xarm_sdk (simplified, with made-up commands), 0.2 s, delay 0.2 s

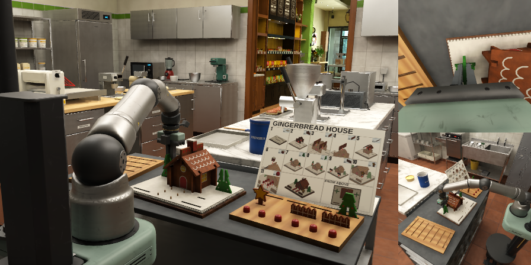R 707 264 90, 0 0 -100, -11 -99 0, 8. Base. Camera -562 -598 525, 85 49 -20, 50 -87 1
arm.set_servo_cartesian([706.7, 263.8, 89.5, -179.9, 0.3, -6.3])
arm.set_gripper_position(60)
base.move(0.0, 0.0, 0.0)

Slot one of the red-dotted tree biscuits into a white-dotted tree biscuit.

arm.set_servo_cartesian([706.8, 263.9, 77.5, -179.9, 0.2, -6.3])
arm.set_gripper_position(62)
base.move(0.1, -0.1, 0.0)
